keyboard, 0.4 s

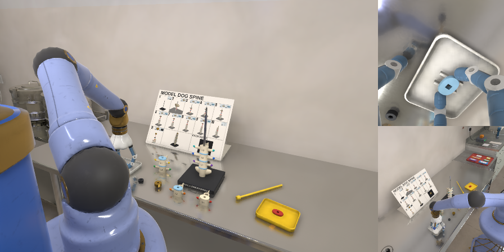R -265 504 852, 0 100 0, 41 0 91, 61, tips 0 -60 147, 24 16 147, -24 13 147. Base. Camera 525, 1 35 94, 100 -4 0

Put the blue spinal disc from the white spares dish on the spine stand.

> r14 x17 index 2 -7 0 middle 0 -1 0
